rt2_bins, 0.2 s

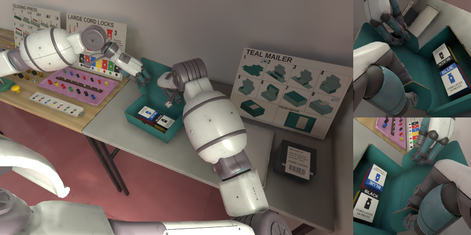R 663 -126 971, 32 -6 -95, 38 92 6, 0, tips 21 40 152, 30 56 152, 5 58 152. L 695 58 966, 31 -6 -95, -1 100 -7, 0, tips 20 -51 150, 25 -68 152, 6 -69 152. Base. Camera 109 -414 1548, 59 30 -74, 42 -90 -3

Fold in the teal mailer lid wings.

0 118 130 123 121 103 131 255 128 128 128 128 128 128 128 128 128 119 132 122 125 102 126 255 128 128 128 128 128 128 128 128 128 128 128 128
